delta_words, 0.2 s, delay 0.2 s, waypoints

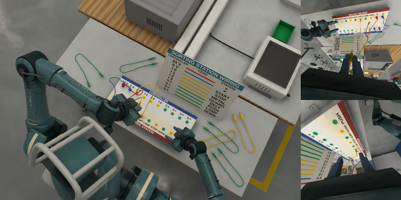R 115 1324 223, -46 77 45, -70 0 -72, 50. L -44 1006 270, 40 86 33, -63 0 78, 11. Base. Camera 1511, 1 96 28, 100 -1 0

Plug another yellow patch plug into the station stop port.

R right 0 L right 20 near 11 cw 1 close 11 B500500500
